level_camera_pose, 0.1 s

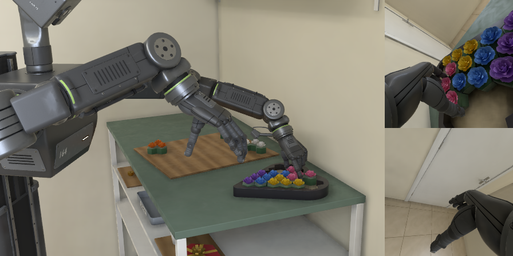R 30 295 838, 0 100 0, 97 0 -24, 81, tips 13 -10 103, 18 89 104, 3 89 105, -11 90 102, -24 88 86. L 290 566 1390, 19 98 8, -34 -1 94, 46, tips 13 1 105, 13 -78 107, 5 -38 53, -8 -34 48, -18 -34 43. Base. Camera 603, -1 28 96, 100 4 0
R507574460500600500597500476081t500500500i500500500m500500500r500500500l500500500 L573641597519598508466499594046t500500500i500500500m500500500r500500500l500500500 B500500500

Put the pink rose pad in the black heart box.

L573643597519598508466499594031t502482501i501513502r500499499l500499499
